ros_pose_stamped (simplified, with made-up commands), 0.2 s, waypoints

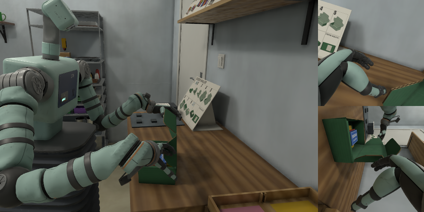R 534 -314 934, 70 21 -69, -5 97 25, 81, tips 12 -11 103, 18 89 104, 3 90 105. L 563 65 950, 58 -67 -47, -77 -64 -4, 55, tips 13 -6 104, 18 -73 105, 4 -73 105. Camera 490 -896 1276, 0 96 -27, 100 1 2
right_pose: {position: {x: 0.5337, y: -0.3137, z: 0.9338}, orientation: {x: 0.025, y: 0.918, z: 0.125, w: 0.375}}
right_gripper: {position: 0.0806}
right_thumb: {thumb_x: 0.0124, thumb_y: -0.0107, thumb_z: 0.1031}
right_index: {index_x: 0.0177, index_y: 0.0890, index_z: 0.1039}
right_middle: {middle_x: 0.0033, middle_y: 0.0899, middle_z: 0.1054}
left_pose: {position: {x: 0.5626, y: 0.0649, z: 0.9496}, orientation: {x: 0.772, y: -0.372, z: 0.474, w: 0.203}}
left_gripper: {position: 0.0549}
left_thumb: {thumb_x: 0.0128, thumb_y: -0.0057, thumb_z: 0.1045}
left_index: {index_x: 0.0177, index_y: -0.0729, index_z: 0.1054}
left_middle: {middle_x: 0.0035, middle_y: -0.0733, middle_z: 0.1053}

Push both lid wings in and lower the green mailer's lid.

right_pose: {position: {x: 0.5338, y: -0.3136, z: 0.9338}, orientation: {x: 0.025, y: 0.918, z: 0.125, w: 0.375}}
right_thumb: {thumb_x: 0.0125, thumb_y: -0.0101, thumb_z: 0.1030}
right_index: {index_x: 0.0176, index_y: 0.0897, index_z: 0.1042}
right_middle: {middle_x: 0.0033, middle_y: 0.0899, middle_z: 0.1053}
left_pose: {position: {x: 0.5703, y: 0.0552, z: 0.9470}, orientation: {x: 0.780, y: -0.357, z: 0.468, w: 0.212}}
left_thumb: {thumb_x: 0.0128, thumb_y: -0.0055, thumb_z: 0.1045}
left_index: {index_x: 0.0177, index_y: -0.0727, index_z: 0.1054}
left_middle: {middle_x: 0.0035, middle_y: -0.0739, middle_z: 0.1050}
